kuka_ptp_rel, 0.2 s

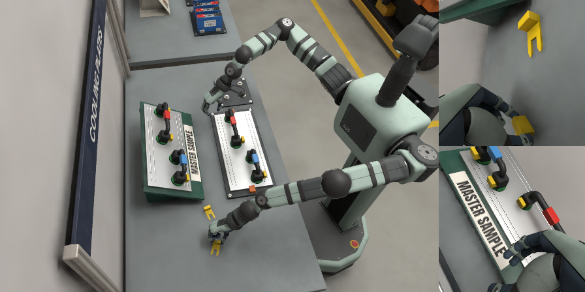R joints 146 70 32 103 49 2 -62, 512 -412 151, 0 0 -100, 100 1 0, 35, tips 13 15 105, 20 63 105, 5 63 106, -8 34 55. L joints 97 -5 29 48 21 -2 -58, 712 71 18, 25 33 -91, -80 60 0, 14, tips 12 -20 105, 12 -57 106, 6 -37 62, -9 -34 55. Torso joints 754. Base. Camera 899 488 1199, -25 -55 -80, -91 42 0

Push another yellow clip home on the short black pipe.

R: GRIP(34.9)
L: GRIP(0.0)
L: SET_thumb({thumb_x -0.1, thumb_y -9.2, thumb_z -1.9})
L: SET_index({index_x 0.9, index_y 7.7, index_z -1.9})
L: SET_middle({middle_x 0.0, middle_y 0.0, middle_z -3.1})
L: SET_ring({ring_x 0.0, ring_y 0.0, ring_z -2.1})
